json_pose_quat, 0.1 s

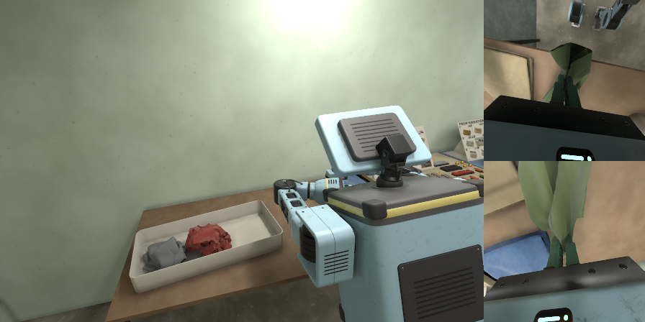R 627 -162 162, 10 6 -99, 8 99 7, 7. L 260 -84 156, 1 -13 -99, 6 99 -13, 4. Base. Camera -449 529 906, 91 -14 -40, -19 -98 -9
{"right": {"position": [0.627, -0.162, 0.162], "rotation": [0.049, 0.043, 0.997, 0.034], "gripper": 0.007}, "left": {"position": [0.260, -0.084, 0.156], "rotation": [0.005, 0.031, 0.997, -0.067], "gripper": 0.004}, "base": [0.000, 0.000, 0.000]}

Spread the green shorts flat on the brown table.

{"right": {"position": [0.626, -0.155, 0.196], "rotation": [0.048, 0.070, 0.995, 0.049], "gripper": 0.005}, "left": {"position": [0.263, -0.061, 0.192], "rotation": [0.008, 0.071, 0.993, -0.093], "gripper": 0.003}}
